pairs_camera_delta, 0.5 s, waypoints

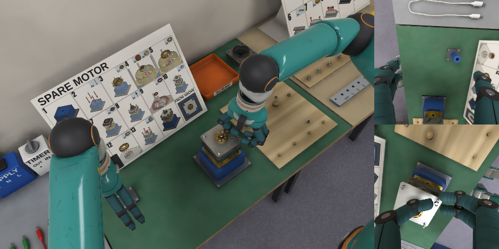R 134 32 748, 0 54 84, 88 39 -26, 9, tips 0 -14 130, 12 12 131, -12 12 130. L -149 155 652, 11 56 82, -56 -65 52, 126, tips 0 76 146, 12 -74 147, -12 -74 147. Base. Camera 778, -11 -56 -82

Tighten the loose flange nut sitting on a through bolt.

R: position x=+0 y=+0 z=+0 rotation rx=-0.3 ry=+0.8 rz=+0.6 grip=-9 thumb thumb_x=+0 thumb_y=+5 thumb_z=+0 index index_x=+0 index_y=-4 index_z=-1 middle middle_x=+0 middle_y=-4 middle_z=+0 | L: position x=+0 y=+0 z=+0 grip=-1 thumb thumb_x=+0 thumb_y=+0 thumb_z=+0 index index_x=+0 index_y=+0 index_z=+0 middle middle_x=+0 middle_y=+0 middle_z=+0
